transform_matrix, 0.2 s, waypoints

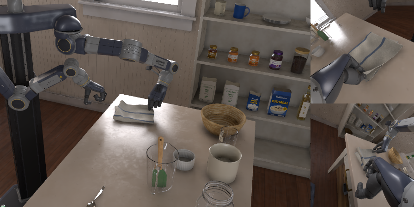R 210 290 79, 9 0 -100, -9 100 -1, 25, tips 17 19 107, 16 75 107, 6 43 74, -10 40 66, -21 39 59. L 253 576 20, -17 -7 -98, -62 78 5, 0, tips 14 -40 125, 17 -52 126, 6 -45 63, -10 -43 56, -22 -42 51. Camera 1602 -218 904, -75 46 -48, 48 87 7
right matrix: -0.992 -0.088 0.088 0.210 -0.088 0.996 0.002 0.290 -0.088 -0.005 -0.996 0.079; gripper: 0.025; thumb: 0.017 0.019 0.107; index: 0.016 0.075 0.107; middle: 0.006 0.043 0.074; ring: -0.010 0.040 0.066; little: -0.021 0.039 0.059
left matrix: -0.765 -0.622 -0.170 0.253 -0.620 0.782 -0.072 0.576 0.177 0.050 -0.983 0.020; gripper: 0.000; thumb: 0.014 -0.040 0.125; index: 0.017 -0.052 0.126; middle: 0.006 -0.045 0.063; ring: -0.010 -0.043 0.056; little: -0.022 -0.042 0.051

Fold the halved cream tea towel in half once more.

right matrix: -0.992 -0.089 0.089 0.210 -0.090 0.996 0.000 0.291 -0.088 -0.008 -0.996 0.078; gripper: 0.024; index: 0.016 0.075 0.108; middle: 0.006 0.044 0.074
left matrix: -0.764 -0.623 -0.167 0.253 -0.621 0.781 -0.070 0.577 0.174 0.051 -0.983 0.017; thumb: 0.021 -0.083 0.099; index: 0.027 -0.009 0.097; ring: -0.011 -0.043 0.056; little: -0.021 -0.041 0.051
